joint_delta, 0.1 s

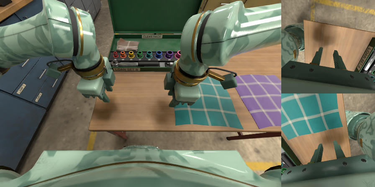R joints 118 35 -92 138 135 -104 49, 335 -110 88, 0 -1 -100, -100 7 0, 35. L joints 98 35 -73 135 144 -130 53, 354 120 87, 0 0 -100, 100 -7 0, 35. Torso joints 218. Base. Head 0 60. Camera 187 1 384, 50 0 -87, 0 -100 0

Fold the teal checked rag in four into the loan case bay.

R500500500499500500500500 L500500500500500500499500 B489457499
